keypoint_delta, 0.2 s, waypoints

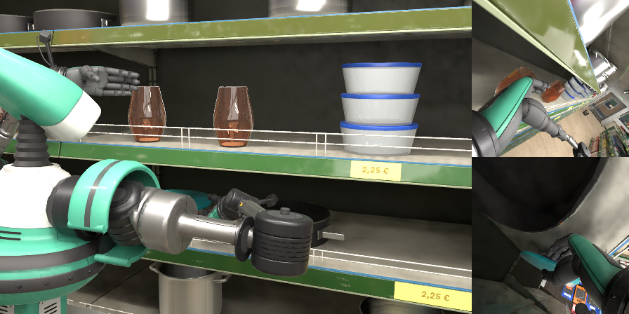R -73 344 1234, -45 -22 86, -10 98 19, 30, tips 15 24 124, 21 70 125, 4 69 125, -12 70 122, -27 72 109. L -296 -5 1153, 79 12 -60, -61 3 -79, 96, tips 15 12 123, 21 -106 124, 4 -106 125, -13 -107 122, -28 -104 102. Camera 424, 0 17 99, 100 0 0

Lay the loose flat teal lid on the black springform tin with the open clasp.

R484505519501510504503501501t500500500i500500500m500500500l500499500 L500500500
